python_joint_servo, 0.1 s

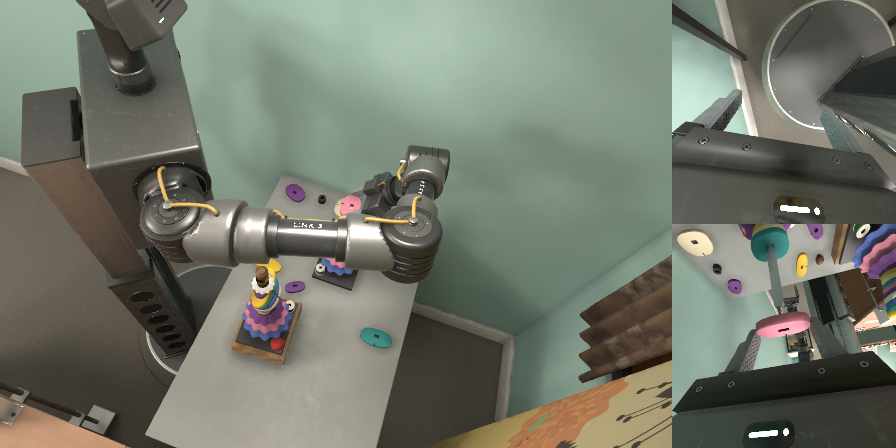R joints 96 28 -106 90 -68 45 13, 458 -142 1073, -52 40 -76, -61 -79 0, 69. L joints -43 4 -15 80 -1 -17 131, 44 164 578, 30 -22 -93, -86 -48 -16, 110. Torso joints 847. Base. Camera 133 -687 1967, 25 48 -84, 94 -33 9
right.servo_j([1.672, 0.497, -1.854, 1.579, -1.182, 0.787, 0.235])
right.gripper.move(0.069)
left.servo_j([-0.753, 0.076, -0.258, 1.393, -0.026, -0.300, 2.279])
left.gripper.move(0.110)
torso.move(0.847)
base.move(0.000, 0.000, 0.000)

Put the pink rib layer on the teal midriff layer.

right.servo_j([1.663, 0.496, -1.860, 1.572, -1.178, 0.782, 0.225])
right.gripper.move(0.066)
